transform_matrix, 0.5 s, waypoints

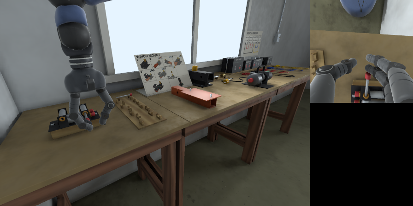R 641 212 88, 0 0 -100, -19 98 0, 22, tips 0 -23 177, 15 21 178, -15 21 178. Camera 177 155 311, 88 -30 -37, -34 -94 -5
matrix: -0.982 -0.191 0.003 0.641 -0.191 0.982 0.004 0.212 -0.004 0.004 -1.000 0.088; gripper: 0.022; thumb: 0.000 -0.023 0.177; index: 0.015 0.021 0.178; middle: -0.015 0.021 0.178

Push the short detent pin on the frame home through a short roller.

matrix: -0.981 -0.192 0.002 0.670 -0.192 0.981 0.002 0.217 -0.002 0.002 -1.000 0.090
